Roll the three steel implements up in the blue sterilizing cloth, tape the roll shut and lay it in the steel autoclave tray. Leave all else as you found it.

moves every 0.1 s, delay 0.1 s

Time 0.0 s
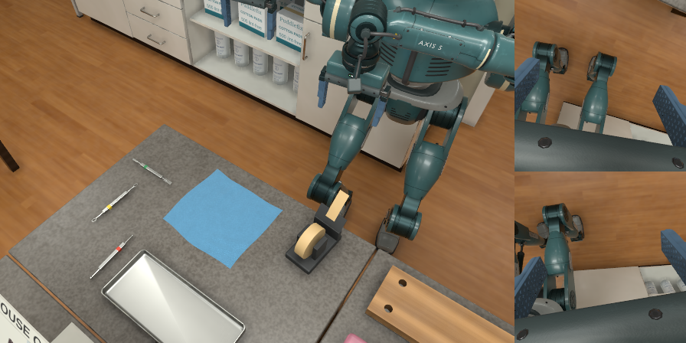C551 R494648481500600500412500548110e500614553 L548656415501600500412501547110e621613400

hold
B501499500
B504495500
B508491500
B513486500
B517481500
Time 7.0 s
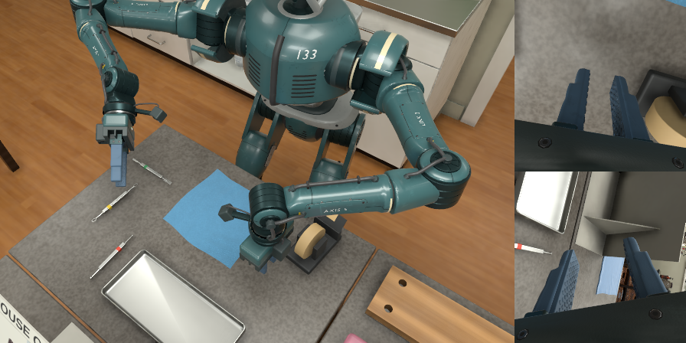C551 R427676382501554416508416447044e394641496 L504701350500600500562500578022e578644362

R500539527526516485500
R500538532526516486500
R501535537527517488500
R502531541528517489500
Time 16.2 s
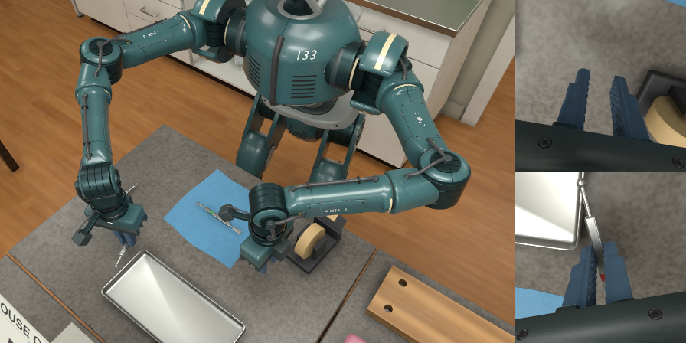C551 R430709370500600500401500515009e414639442 L504701350500600500562500578022e578644362

R543500515500470500500
R542500515501470500500e504495497
R542500516501469500500e505495496
R541500515500470500500e506497494
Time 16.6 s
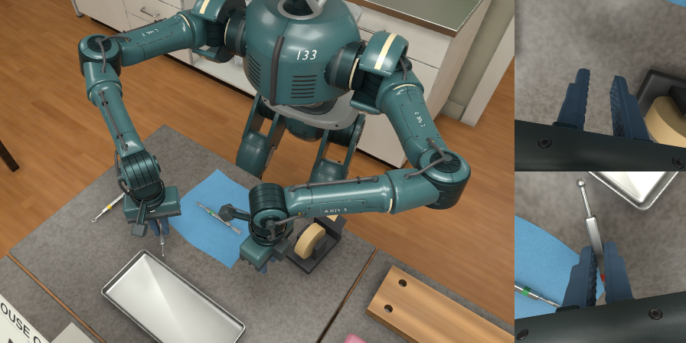C551 R448709376500600500404500471009e415638441 L504701350500600500562500578022e578644362

R542500515500470500500e507498493
R542501516500470500500e509499491
R536507514500473500500e509502491
R524516509500480500500
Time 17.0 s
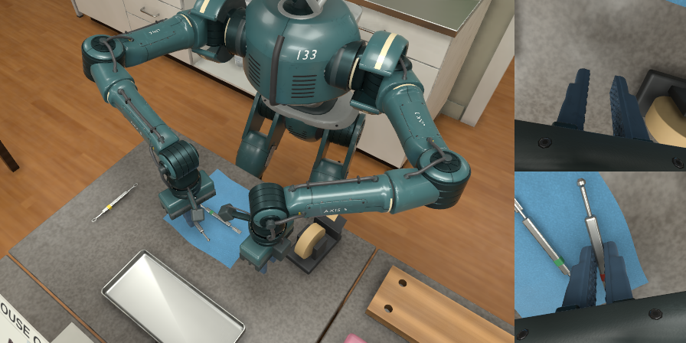C551 R466709382500600500427500432009e419637438 L504701350500600500562500578022e578644362

R513522505501488500500
R505521501500495500500
R501515500
R500507500
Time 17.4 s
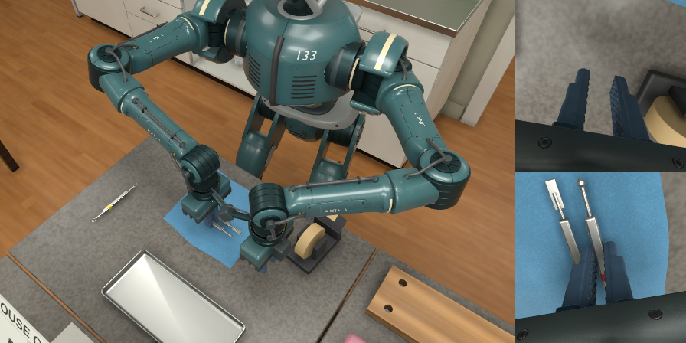C551 R471717384500600500438500422009e420642436 L504701350500600500562500578022e578644362

hold
R500500500
hold
R500500500500500500510
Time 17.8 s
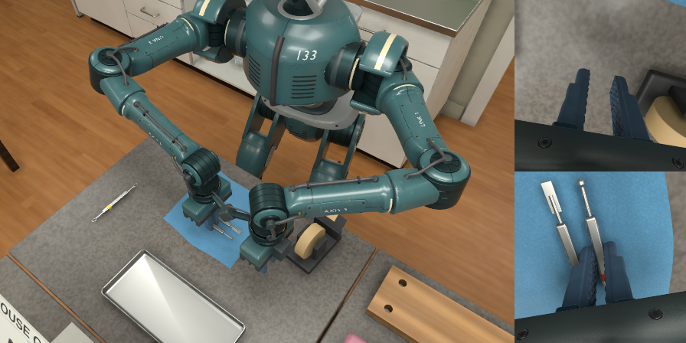C551 R471718384500600500438500422009e420642436 L504701350500600500562500578022e578644362

R500500500500500500507
hold
hold
R498491501500502500512
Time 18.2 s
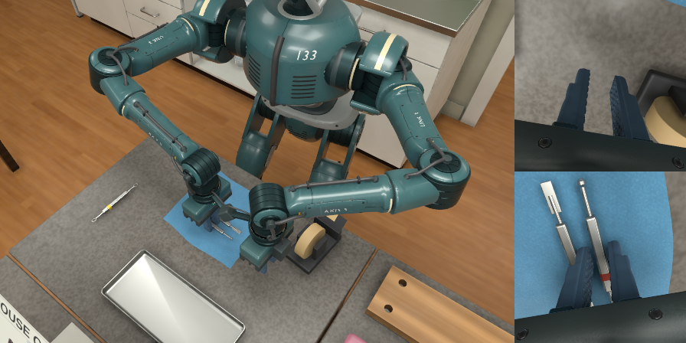C551 R471718384500600500438500422016e420642436 L504701350500600500562500578022e578644362

R494476502500506500500
R483472504500514500500
R469481508500524500500e482487521
R460492511500529499500e478492526
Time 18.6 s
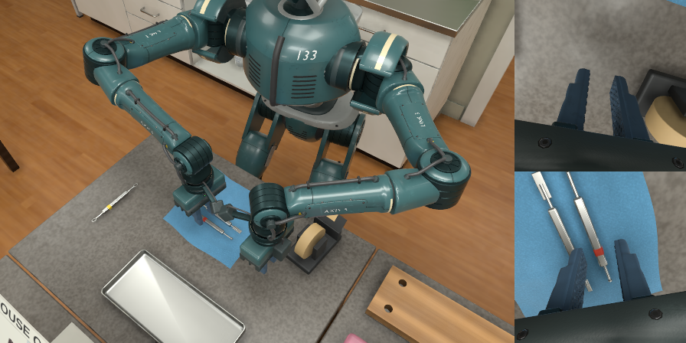C551 R464709386500600500423499436028e415637441 L504701350500600500562500578022e578644362

R455498512500532499500e477496529
R455500512501531500500e479499529
R454500512501531500500e481499529
R453500512501531500500e482500530
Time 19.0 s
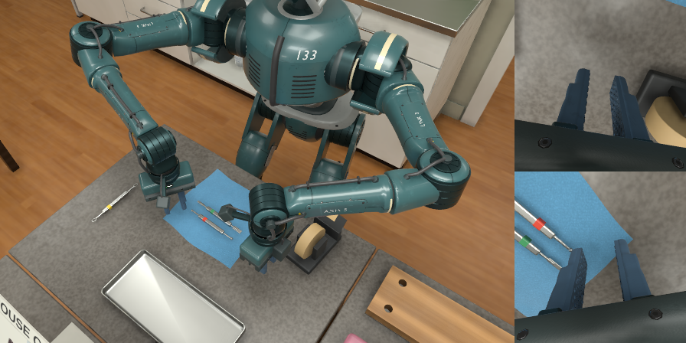C551 R444709391500600500403500477028e406636454 L504701350500600500562500578022e578644362

R453500512500532500500e484502529
R454500512500532500500e486501529
R454500512500531500500e488501528
R454500512500531500500e490501526
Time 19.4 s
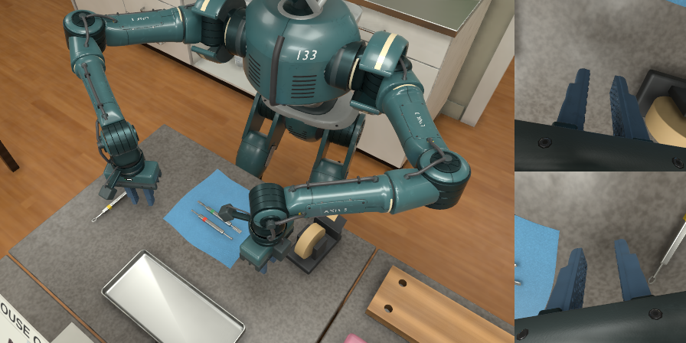C551 R425709396500600500403500523028e400637466 L504701350500600500562500578022e578644362

R454501512500531500500e492501523
R462507510500527500500
R476519506500519500500
R489525503501510500500
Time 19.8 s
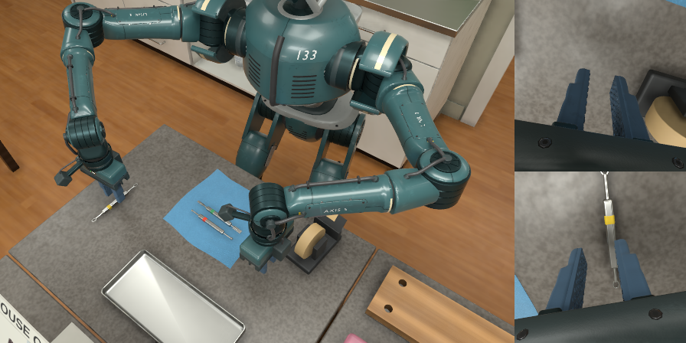C551 R409712401500600500419500558028e397639473 L504701350500600500562500578022e578644362

R496522501
R499513499
R500506500499500500500
hold
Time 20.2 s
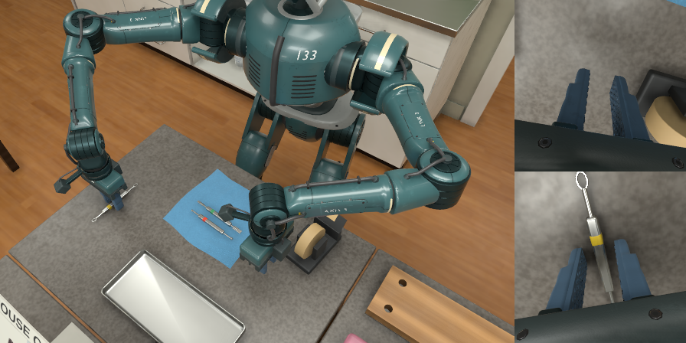C551 R408719401500600500421500561028e397642472 L504701350500600500562500578022e578644362

R501500500500500500500
hold
hold
R500500500500500500472
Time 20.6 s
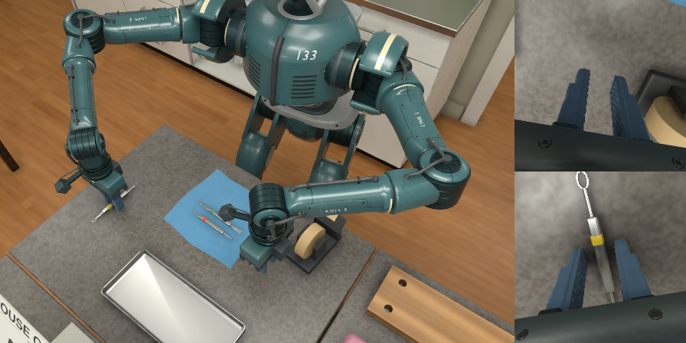C551 R408719401500600500421500561028e397642472 L504701350500600500562500578022e578644362

hold
hold
hold
hold
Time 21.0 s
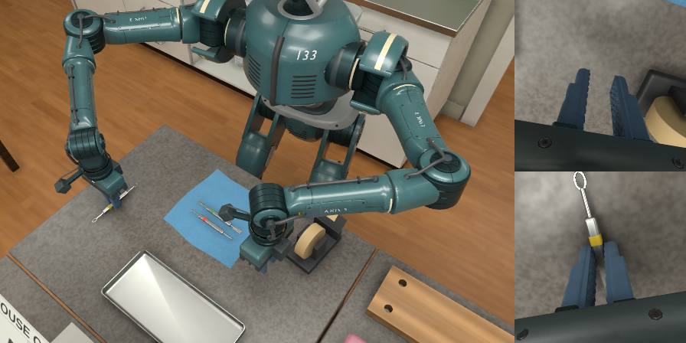C551 R408719401500600500421500561010e397642472 L504701350500600500562500578022e578644362

hold
R501491500500499500500
R503476500500496500500
R514470499500489500500
